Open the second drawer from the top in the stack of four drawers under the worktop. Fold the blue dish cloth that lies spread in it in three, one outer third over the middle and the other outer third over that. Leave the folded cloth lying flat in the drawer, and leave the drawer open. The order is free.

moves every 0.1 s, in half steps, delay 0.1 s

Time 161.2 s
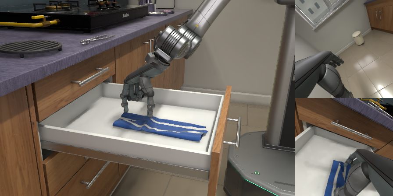C521 R490594465499598482419510557051t518508648i518601650m507552588r488548579l474547571e535552541 L675522347500600500530500595114t518513647i525376648m505375649r485375645l467377622e722529416

R477502508493500493500t500510500i500490500
R477502508493500493500t500510500i500489500
R477500508493500491500t500510500i500494500
R475500508493502491500t500509500i500494500
R475500508493502491500t500506499i500491498m500500499r500500499l501500499
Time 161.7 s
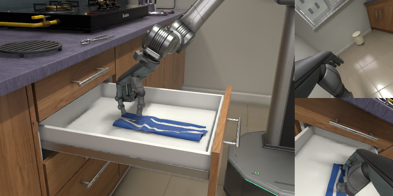C521 R485595466505597477420518557028t518523648i518586650m507552588r488548579l474547571e529547545 L675522347500600500530500595114t518513647i525376648m505375649r485375645l467377622e722529416

R475502506493500493500t500499500i500497500m500500501r500500499l501500500
R477502508493500493500t500501500m500500501r501500500
R477500508493500493500t500506499i500495499m500500499r500500499l500500499
R477500508493500493500t502518496i502483495m500500496r500500497l500500497
R479500506493500493500t500501500i499501500m500501500r499500500l500500501
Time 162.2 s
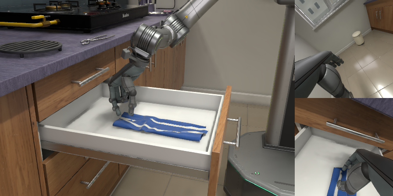C521 R479596467511595472421526556020t518529648i518581649m507552589r489548578l475547571e524542548 L675522347500600500530500595114t518513647i525376648m505375649r485375645l467377622e722529416

R486500505t500495501m500500502r500500501l500500501
R492500503496502498500
R498498502
R500498502500500500500
R502496502i500501500
